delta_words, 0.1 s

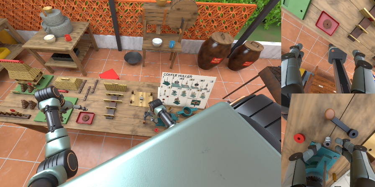R 98 872 317, 0 100 0, -44 0 90, 36, tips 0 -27 146, 12 26 147, -12 26 147. L -428 669 269, 0 100 0, 90 0 44, 126, tips 0 75 145, 12 -74 147, -12 -74 147. Base. Head -26 57. Camera 1680, 0 84 54, 100 0 0

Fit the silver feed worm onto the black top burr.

R right 1 down 11 tipaway 0 open 1t500501500i500500501m500500500 B500500500
